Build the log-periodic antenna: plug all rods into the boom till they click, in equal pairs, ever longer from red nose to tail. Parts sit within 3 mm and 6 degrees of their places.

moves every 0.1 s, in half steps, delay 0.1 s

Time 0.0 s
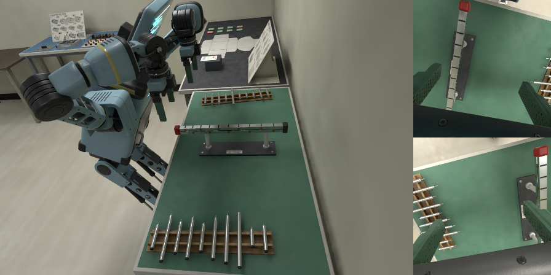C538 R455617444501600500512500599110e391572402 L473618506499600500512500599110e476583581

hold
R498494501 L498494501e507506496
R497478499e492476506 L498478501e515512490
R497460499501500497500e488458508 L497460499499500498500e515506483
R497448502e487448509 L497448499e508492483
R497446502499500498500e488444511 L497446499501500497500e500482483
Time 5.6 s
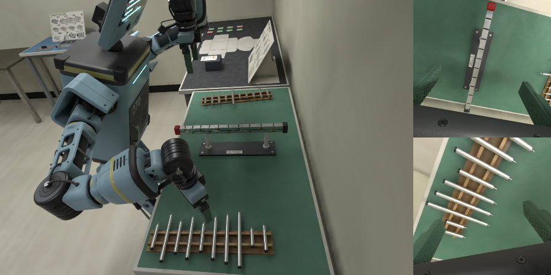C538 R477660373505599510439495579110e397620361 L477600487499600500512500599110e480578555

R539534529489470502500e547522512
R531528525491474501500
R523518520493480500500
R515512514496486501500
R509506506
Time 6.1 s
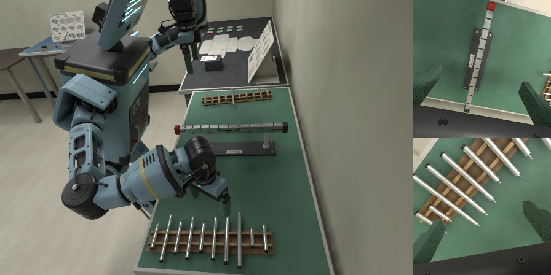C538 R485668380502600503421499561110e410626364 L477600487499600500512500599110e480579555

R504502502500498500500
hold
hold
R500500500
Le490472514
Le481450525
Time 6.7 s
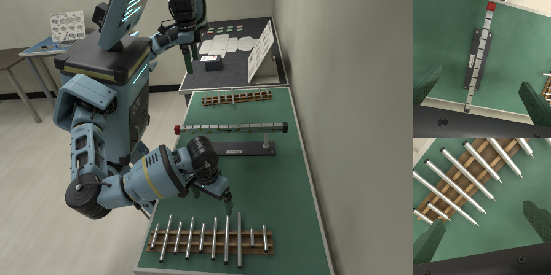C538 R486668380501600503420499560110e411627365 L477600487499600500512500599110e480579555

Le475442524
Re500498500 Le470444520
Le466442518
Le465446512
L499498498e462448509
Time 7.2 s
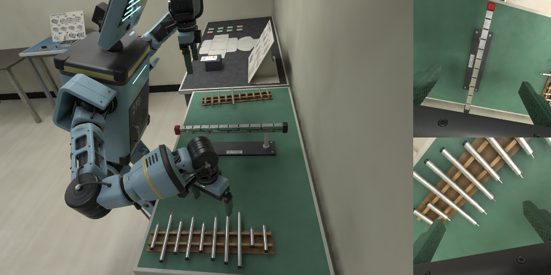C538 R486669380501600503420499560110e411627365 L477600487499600500512500599110e473564561

Le460450505
Le456450503
Le456454499
Le453456495
R503502501500500500460 L505506497497496502460e468472495
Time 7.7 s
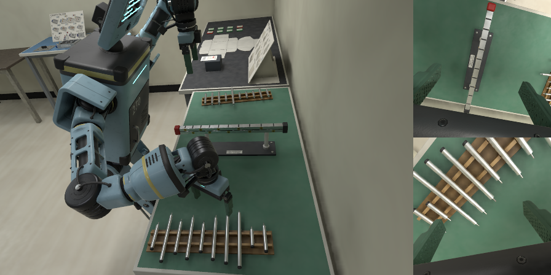C538 R486668380501600503420499560110e411627364 L477600487499600500512500599110e462550562

R504504502500500500460 L518518490490486510460e509508506
R508508502500498500460 L538536484479474519460e547542519
R514512503498494501460 L562554477467458527460
R515516504498492501460 L579566478458446531460
R512512504500492500460 L588564484454440531461
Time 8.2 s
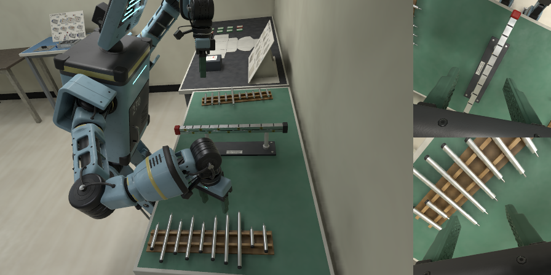C538 R488671381501600502418499557057e413628365 L487609482486597479485519597055e466554565

R508510502500492500500 L595562494451440528500e545572571
R508510502499490498500 L598562506450440522500
R509510503499490498500 L597562519447440519500
R509510503500492500500 L591562535445440515500
R509508503500492500500 L579558548446440513500
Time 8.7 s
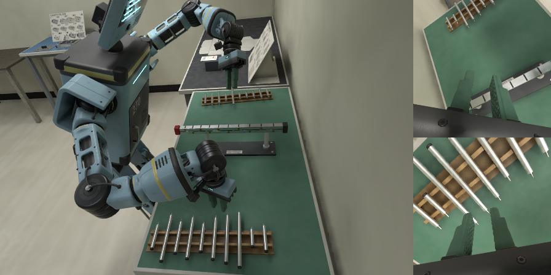C538 R491674382501600502413500550024e415630366 L513627484492571430431546555024e478575585

R508508502500492500500 L558548560445442511500
R508510502498490501500 L538540571443442509500
R509510503498490501500 L518528577443442509500
R509510503500492500500 L503516583446440513500
R508510502499492498500 L493508587449438518500e443564580
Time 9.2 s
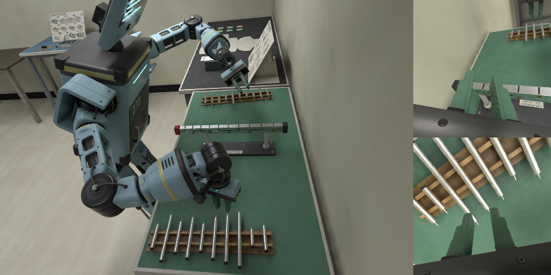C538 R494676382500600502409499542024e418631368 L524639502534529410414548483024e472599615

R508510502499492498500 L490506589455438523500e444554567
R508510502500490500500 L494512594461438529500
R510508500500490500500 L500520597466438535500
R511508502500492500500 L507534596470438542500
R511510502500492500500 L512552596477438547500
